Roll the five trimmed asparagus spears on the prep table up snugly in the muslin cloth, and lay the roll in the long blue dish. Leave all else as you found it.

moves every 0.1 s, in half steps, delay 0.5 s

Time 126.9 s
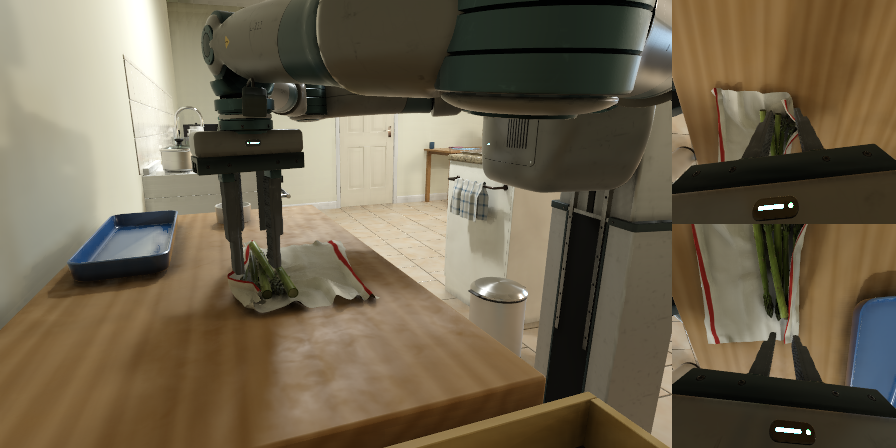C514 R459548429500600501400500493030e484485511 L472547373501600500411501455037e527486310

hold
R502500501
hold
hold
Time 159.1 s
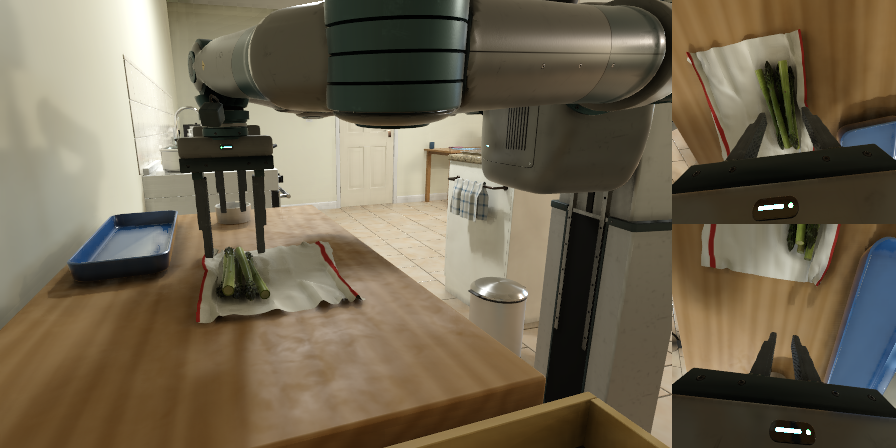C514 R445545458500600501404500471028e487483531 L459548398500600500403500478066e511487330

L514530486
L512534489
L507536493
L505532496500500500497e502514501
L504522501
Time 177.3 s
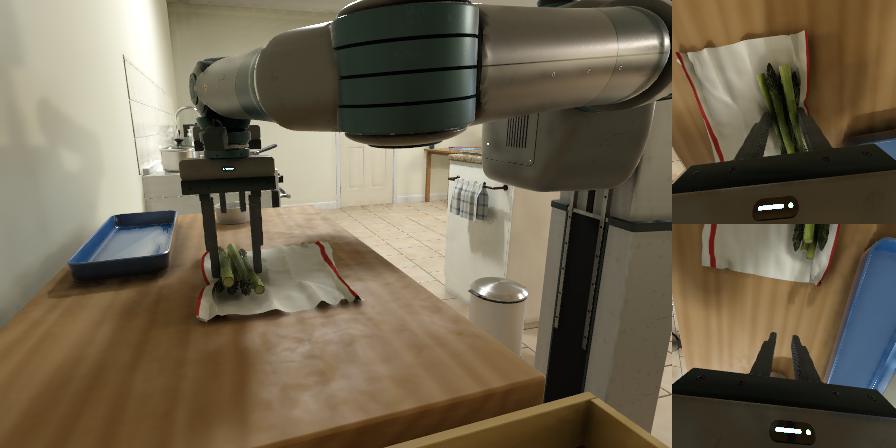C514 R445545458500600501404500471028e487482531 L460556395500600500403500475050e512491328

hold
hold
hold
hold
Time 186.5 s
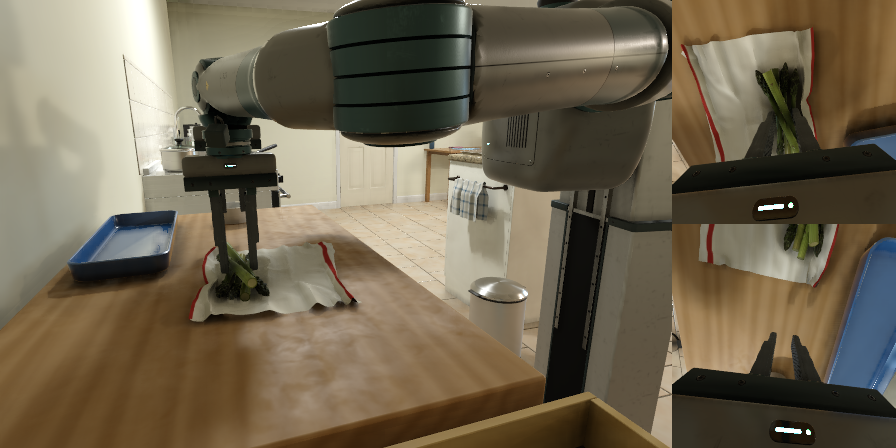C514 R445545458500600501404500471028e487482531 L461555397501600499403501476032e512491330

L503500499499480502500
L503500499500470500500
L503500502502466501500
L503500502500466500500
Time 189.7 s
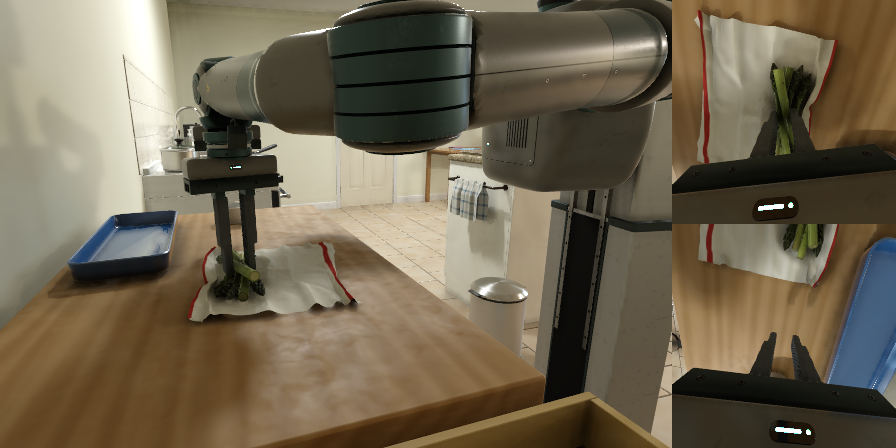C514 R445545458500600501404500471028e487482531 L461556397501600500413500450023e512492330

hold
hold
hold
hold
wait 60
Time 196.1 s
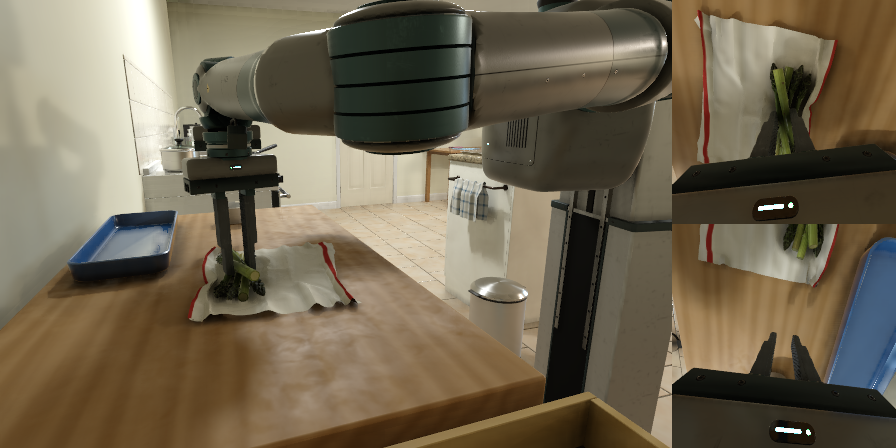C514 R445545458500600501404500471028e487482531 L461556397501600500413500450023e512492330

hold
hold
hold
hold
L502498501500500500497
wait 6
L502492501
L502486501e496486502
L500480500500502500500e495482504
L501476498500506500500e499488502
L502474501500510500500e498490503
L502476501500516500500
L502482501500518500500
L500484500500520500500
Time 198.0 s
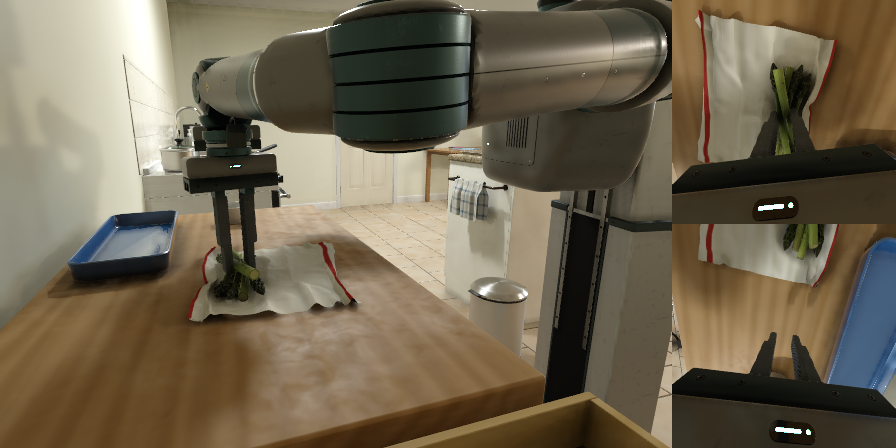C514 R445545458500600501404500471028e487482531 L460555397501600500413500450023e511491330

L500490500500520500500
L500496500500520500500
L500498500500520500500
L500498500500520500500
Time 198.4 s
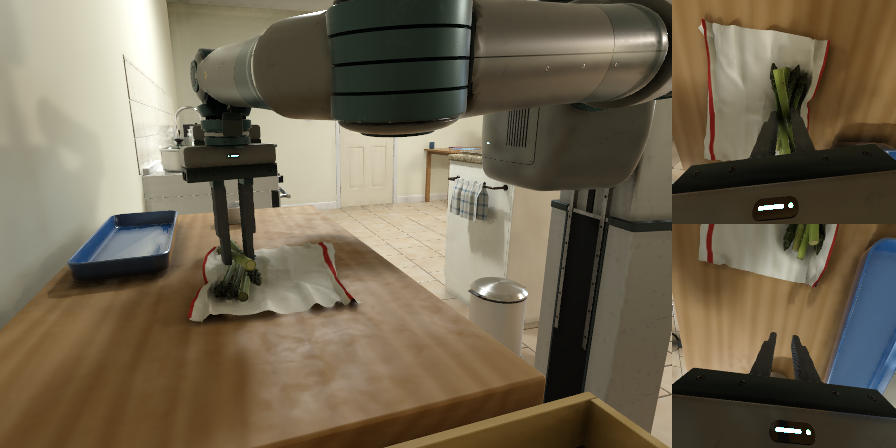C514 R445545458500600501404500471028e487482531 L460551397501600500411500455023e511489330

L500498500500520500500
L500498500500520500500
L498498499500520500500
L498498499500518500500
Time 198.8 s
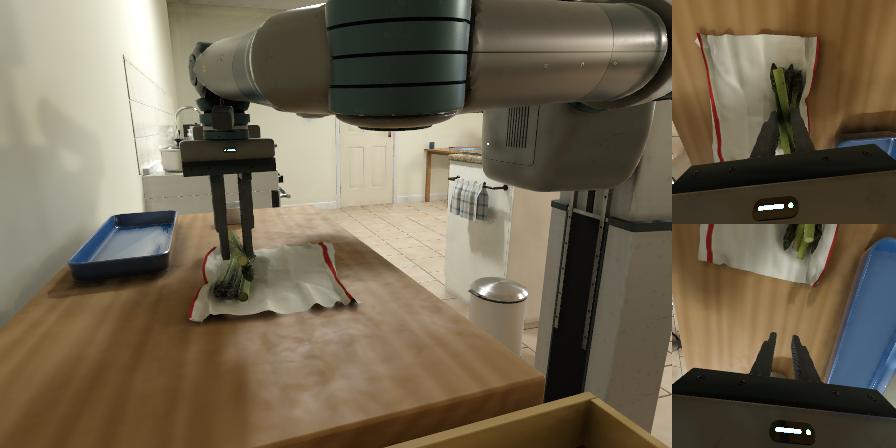C514 R445545458500600501404500471028e487482531 L460550397501600500406501466023e511488330

L500498500500514500500
L500500500502510501500
hold
hold
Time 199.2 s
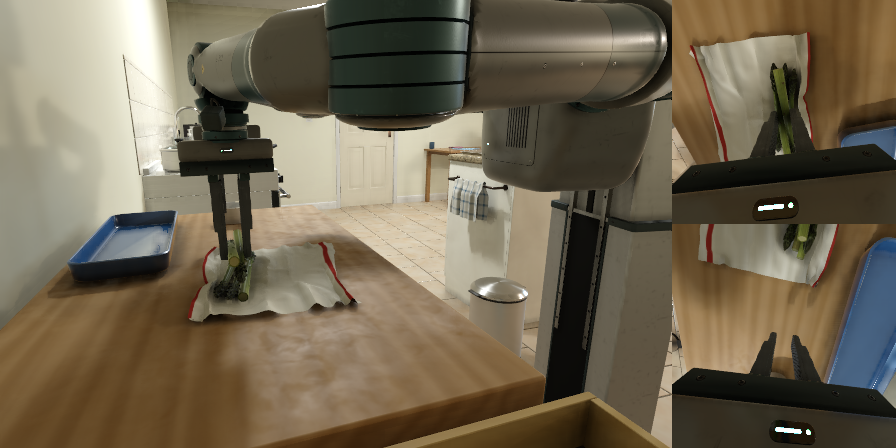C514 R445545458500600501404500471028e487482531 L460550397501600500403501477023e511488330

L503498499
hold
hold
hold
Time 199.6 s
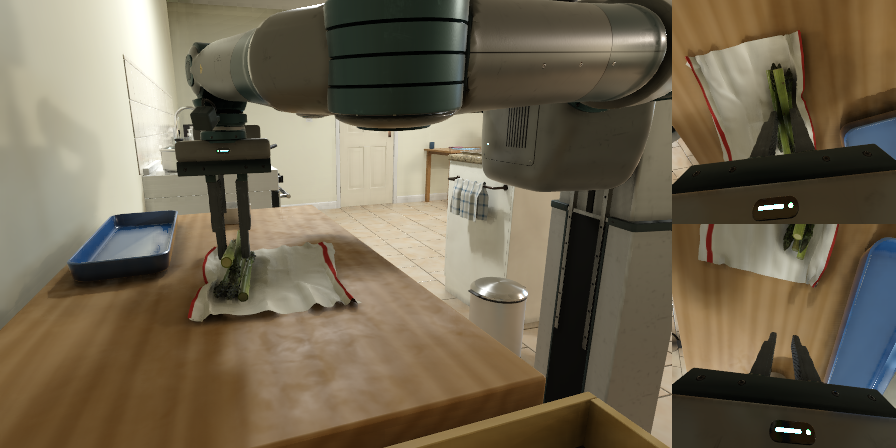C514 R445545458500600501404500471028e487482531 L459550397501600500401501486023e511488330

hold
hold
hold
hold
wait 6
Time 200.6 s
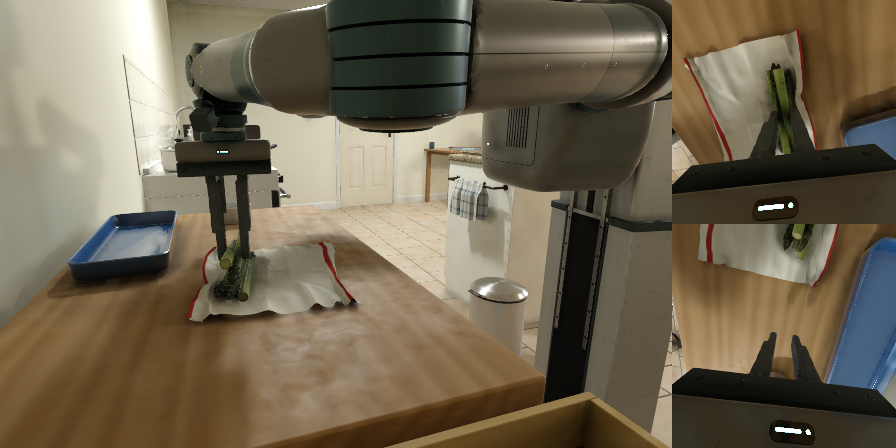C514 R445545458500600501404500471028e487482531 L459550397501600500401501487023e511488330

hold
hold
hold
hold
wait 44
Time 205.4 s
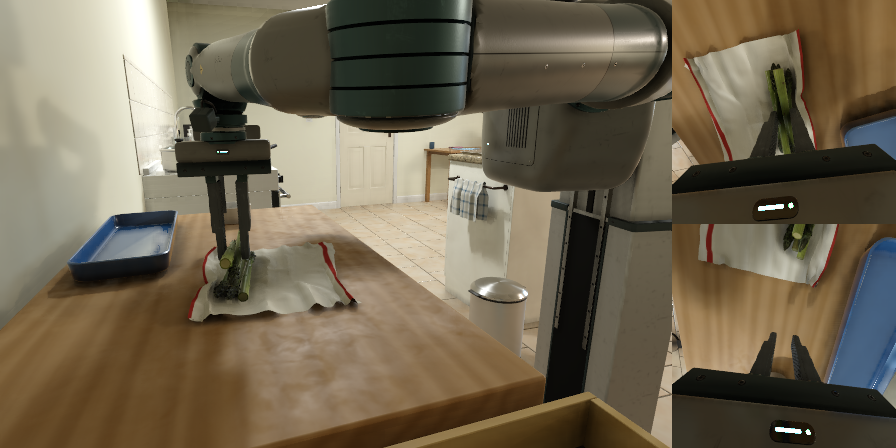C514 R445545458500600501404500471028e487482531 L459550397501600500401501487023e511488330

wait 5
L502498501499500502496
L503500502499500502509
L503502502
L503504499
L503506499
L503506499
L504504501
L503504502
L502504501
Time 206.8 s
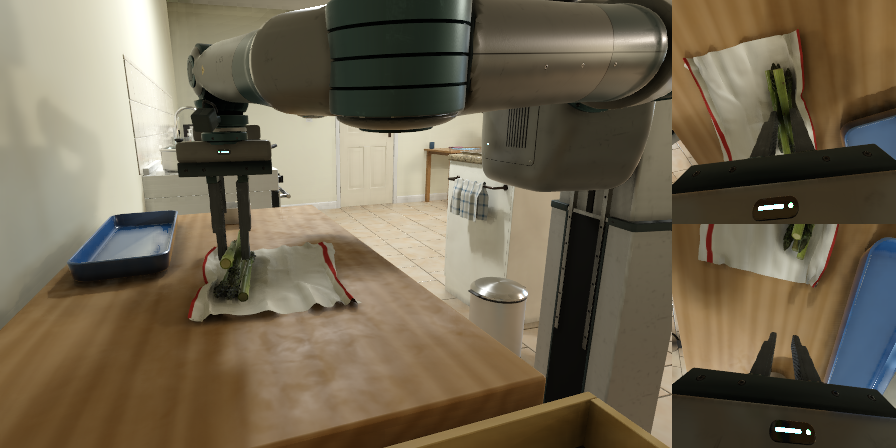C514 R445545458500600501404500471028e487482531 L459550397500600500401500487022e511488330

L502506501
L502506501
L502508501
L502508501500500500509
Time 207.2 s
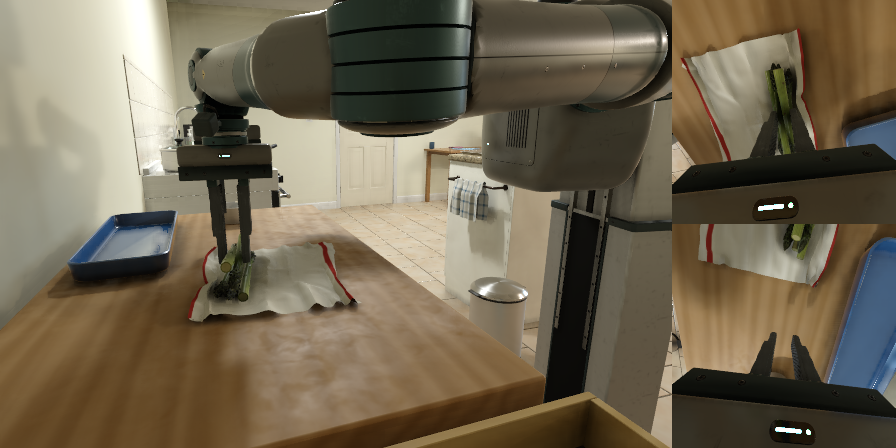C514 R445545458500600501404500471028e487482531 L459551397500600500401500487023e511489330

L502508501
L502510501
L502510501
L502510501
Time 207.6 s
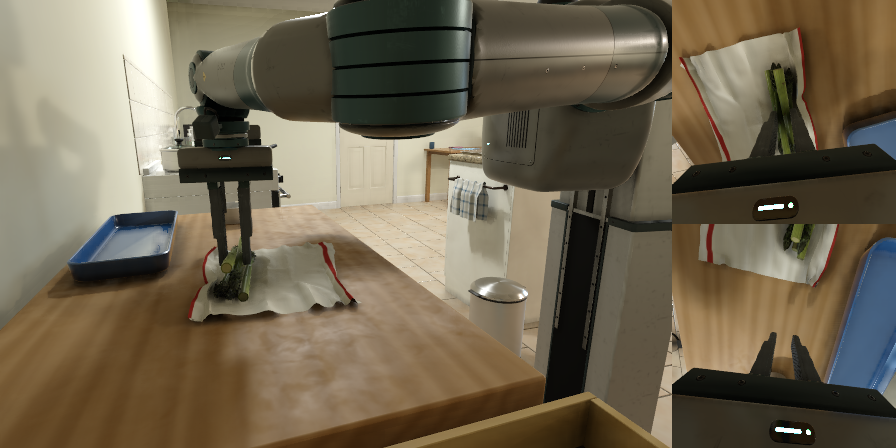C514 R445544458500600501404500471028e487482531 L459552397500600500401500487023e511489330

L503506499
L503504499
L501500498500500500497
L501500498500500500496
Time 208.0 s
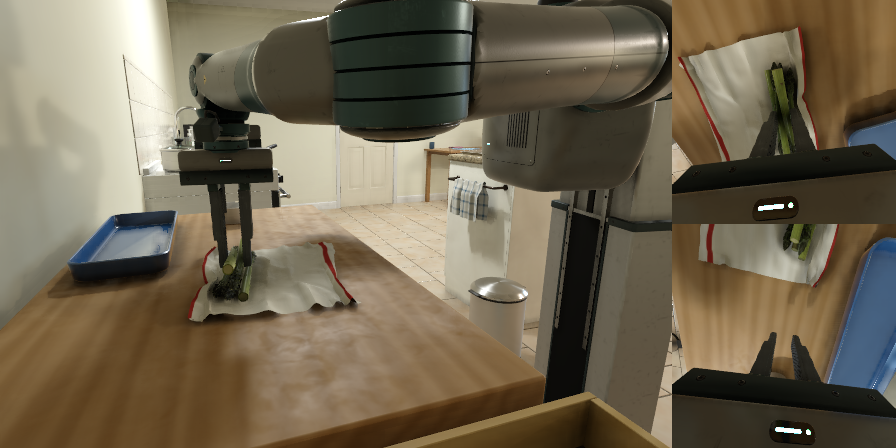C514 R445545458500600501404500471028e487482531 L459553397500600500401500487024e511490330

hold
L502498501
hold
L502498501500500500496
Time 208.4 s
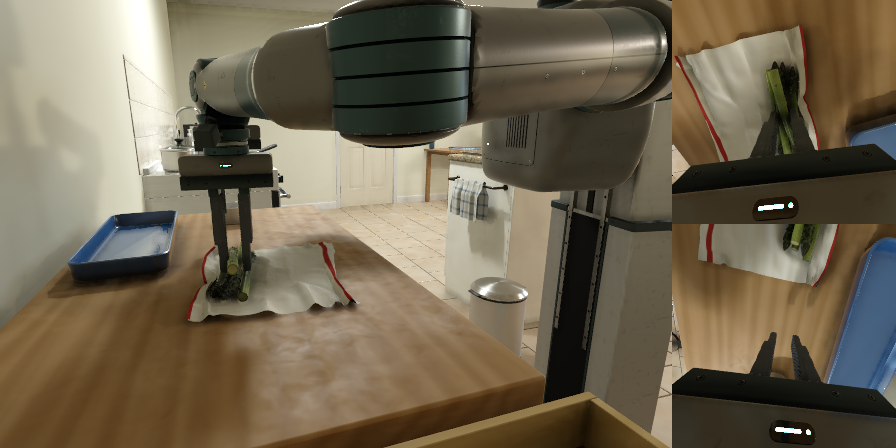C514 R445545458500600501404500471028e487482531 L459555397500600500401500487022e511491330

L502498501500500500509
hold
hold
hold
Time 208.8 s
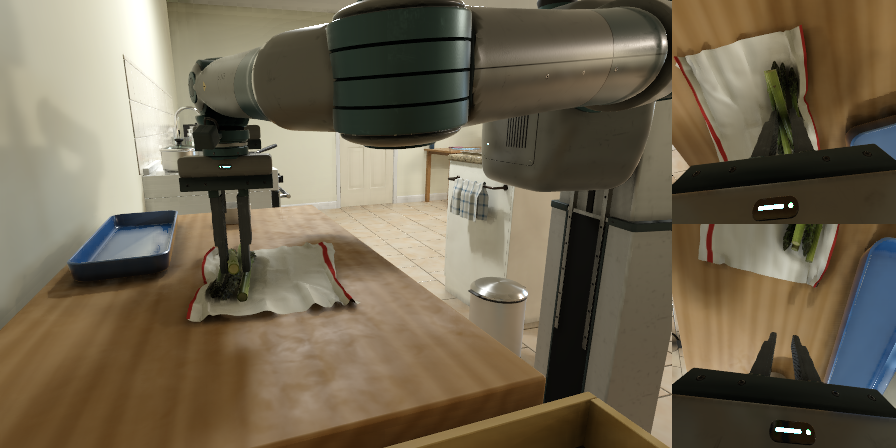C514 R445545458500600501404500471028e487482531 L459555397500600500401500487021e511491330

hold
L502498501500500500514
L502498501500500500506
L503498499500500500497
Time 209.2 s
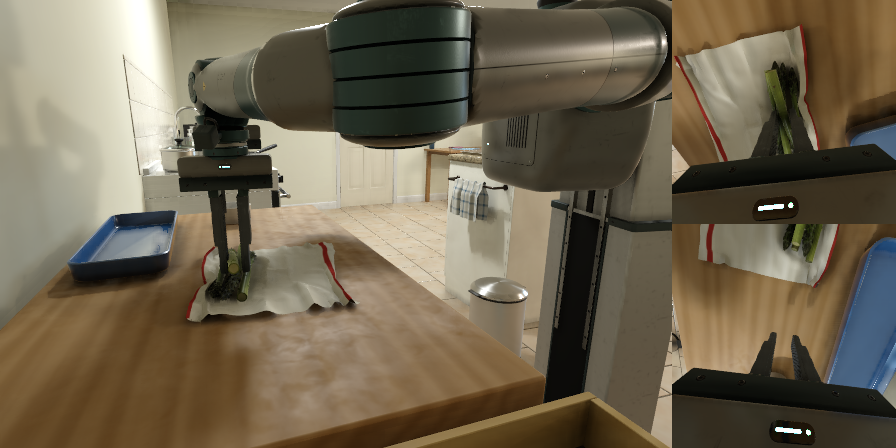C514 R445545458500600501404500471028e487482531 L459555397500600500401500487021e511491330

hold
hold
hold
hold
hold
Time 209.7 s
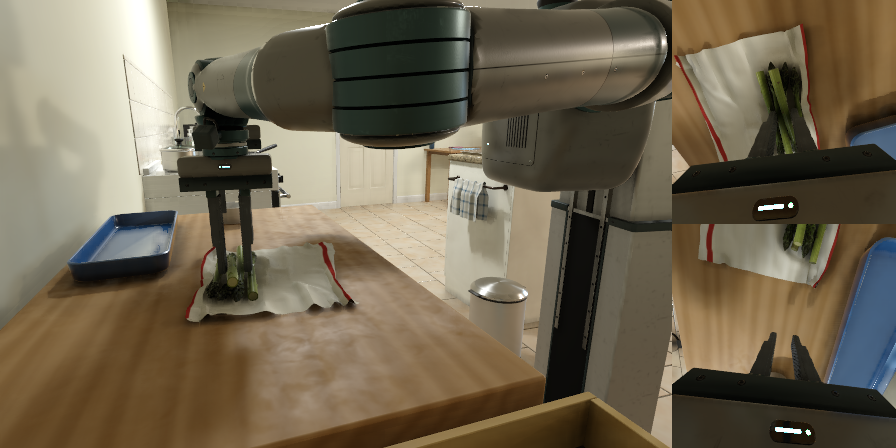C514 R445545458500600501404500471028e487482531 L459555397500600500401500487029e511491330

hold
hold
hold
hold
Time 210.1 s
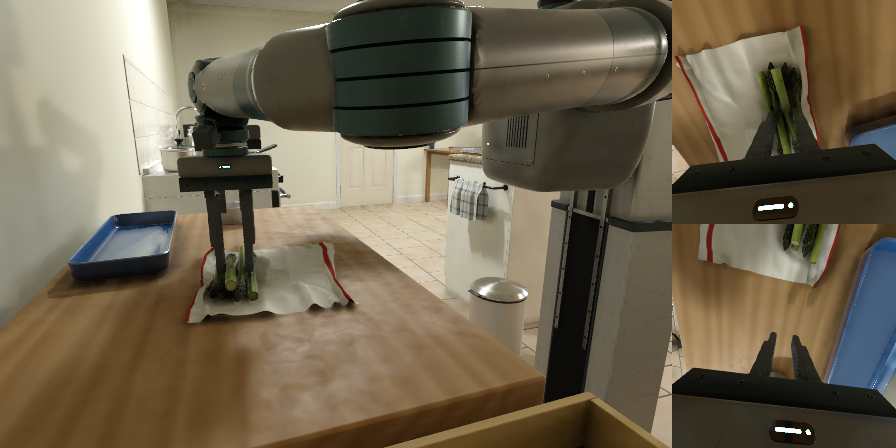C514 R445545458500600501404500471028e487482531 L459555397500600500401500487032e511491330

hold
hold
hold
hold
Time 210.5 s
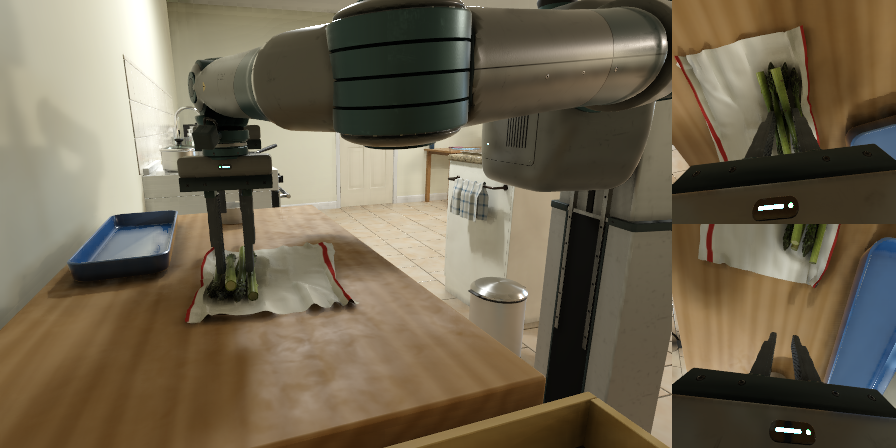C514 R445545458500600501404500471028e487482531 L459555397501600500401500487032e511491330

hold
hold
hold
hold
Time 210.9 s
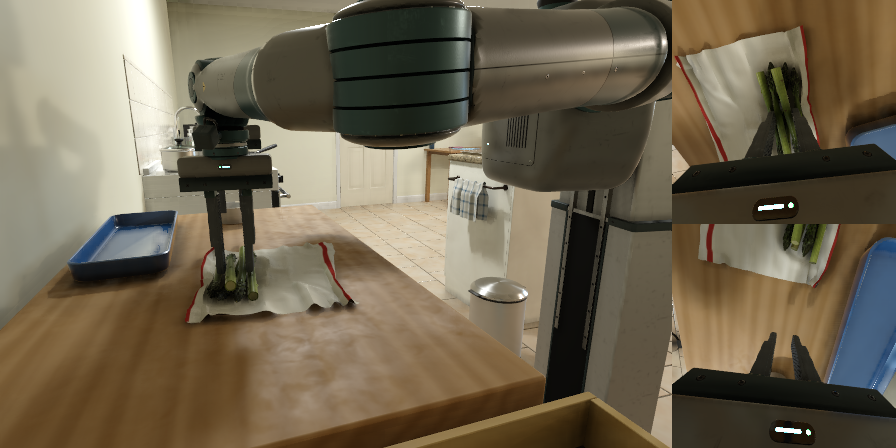C514 R445545458500600501404500471028e487482531 L459555397501600500401500487032e511491330

L502498501500496500496
L500498500500492500500
L499500502500490500500
L499502502500490500500
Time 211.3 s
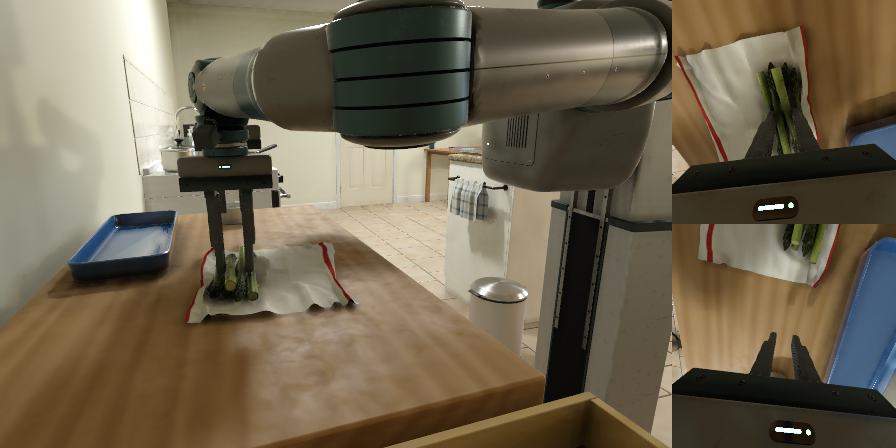C514 R445545458500600501404500471028e487482531 L459555397500600500401500487032e511491330

hold
L500504500
hold
hold
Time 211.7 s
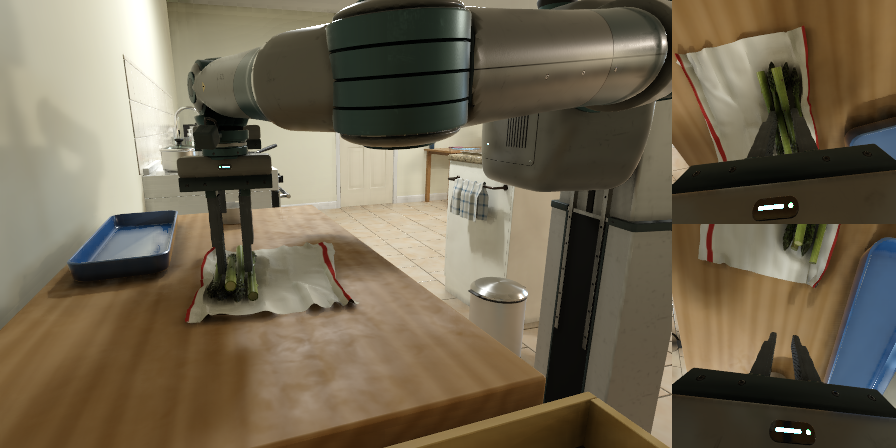C514 R445545458500600501404500471028e487482531 L459555397501600500401501484028e511491330

L502500501499500502497
hold
L502502501500500500497
hold
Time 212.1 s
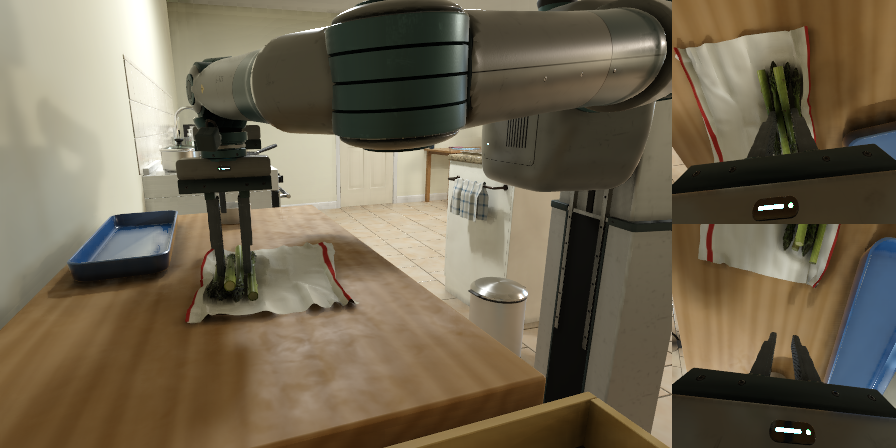C514 R445545458500600501404500471028e487482531 L459556397501600500402501481027e511492330

L503502499500500500497
hold
hold
hold
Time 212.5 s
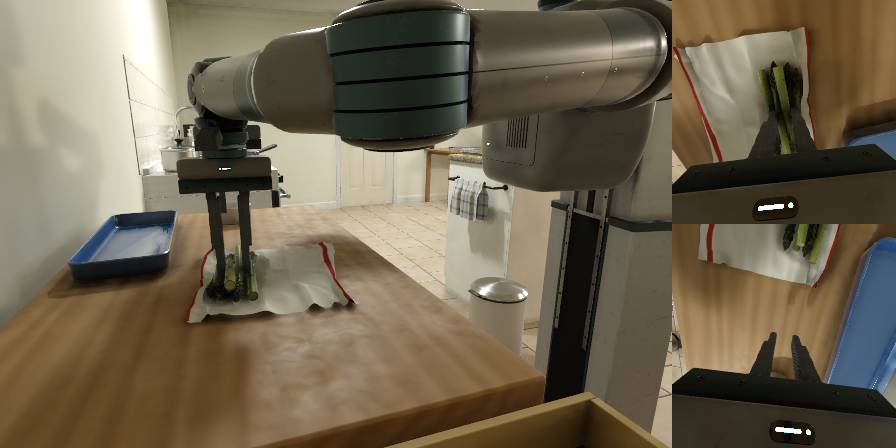C514 R445545458500600501404500471028e487482531 L459556397500600500402500480025e511492330

hold
L503502499500500500497
hold
hold
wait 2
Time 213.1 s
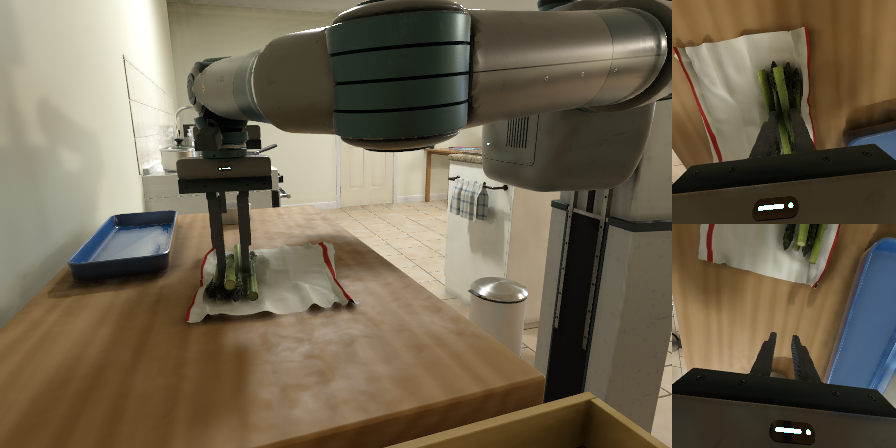C514 R445545458500600501404500471028e487482531 L459556397500600500402500480024e511492330

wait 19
L503502499498500499497
hold
hold
hold
hold
hold
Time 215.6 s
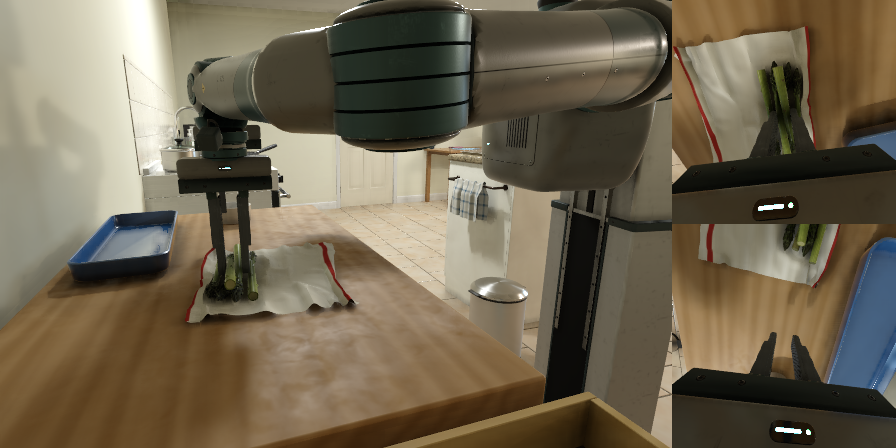C514 R445544458500600501404500471028e487482531 L459556397500600500402500480024e511492330

hold
hold
hold
hold
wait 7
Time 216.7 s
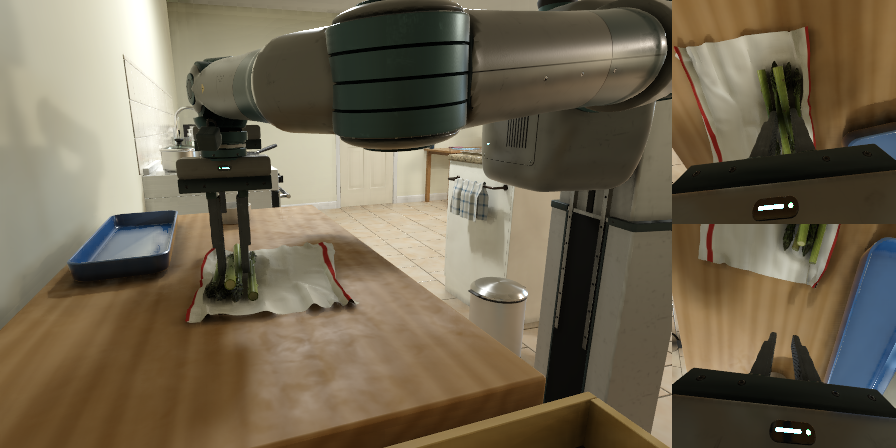C514 R445544458500600501404500471028e487482531 L459556397500600500402500480023e511492330

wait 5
L503500499
L503496499
L504492501
L504488501
L503484502500502500497
L504482501
L508482503500500500500e496484502
L511484502e500490500
L512484503e500492500
L514484504e500496500
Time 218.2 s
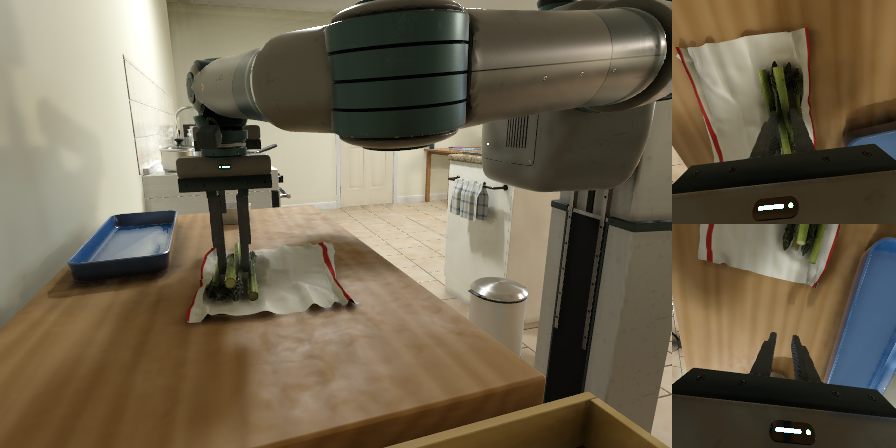C514 R445545458500600501404500471028e487482531 L459555397501600500402500480023e511491330

L514490504e499500502
L509492504e499500502
L506494502e498500503
L504496501e498500503
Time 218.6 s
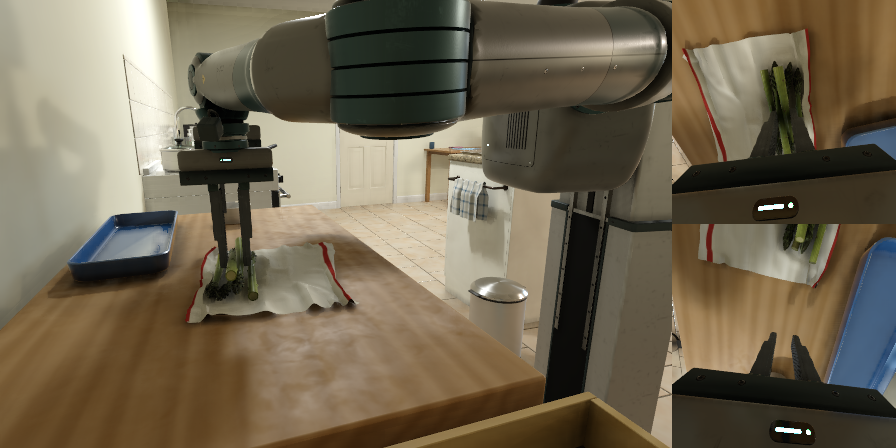C514 R445545458500600501404500471028e487483531 L460553397501600500402500480023e511489330

hold
hold
hold
hold
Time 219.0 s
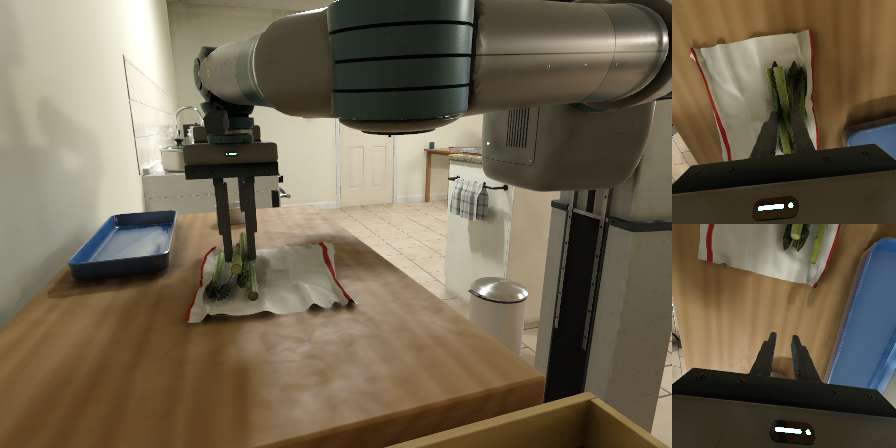C514 R445545458500600501404500471028e487482531 L461551398500600500402500480023e511488329

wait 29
L511498502
L518498505500498500500
L527498506
L531496508500496500500
L532496509
